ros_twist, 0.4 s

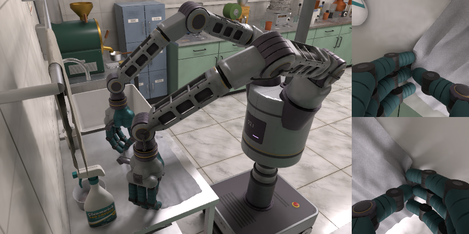R 836 -201 896, -1 0 -100, 71 -71 -1, 0, tips 0 -10 231, 37 4 233, 0 17 236, -37 2 233. L 841 193 895, 0 0 -100, -71 -71 0, 0, tips 0 18 230, 37 -4 232, 0 -9 235, -37 0 233. Camera 1034 856 1695, -36 -78 -52, -91 42 0

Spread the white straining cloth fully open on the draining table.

right_twist: {linear: {x: -0.011, y: 0.010, z: -0.026}, angular: {x: 0.00, y: 0.00, z: 0.00}}
right_gripper: {position: 0.007}
right_thumb: {thumb_x: 0.000, thumb_y: -0.052, thumb_z: 0.008}
right_index: {index_x: 0.000, index_y: 0.044, index_z: 0.004}
right_middle: {middle_x: 0.000, middle_y: 0.042, middle_z: 0.004}
right_ring: {ring_x: 0.000, ring_y: 0.045, ring_z: 0.003}
left_twist: {linear: {x: -0.011, y: -0.009, z: -0.027}, angular: {x: 0.00, y: 0.00, z: 0.00}}
left_gripper: {position: 0.007}
left_thumb: {thumb_x: 0.000, thumb_y: 0.033, thumb_z: 0.006}
left_index: {index_x: 0.000, index_y: -0.035, index_z: 0.005}
left_middle: {middle_x: 0.000, middle_y: -0.041, middle_z: 0.005}
left_ring: {ring_x: 0.000, ring_y: -0.042, ring_z: 0.005}
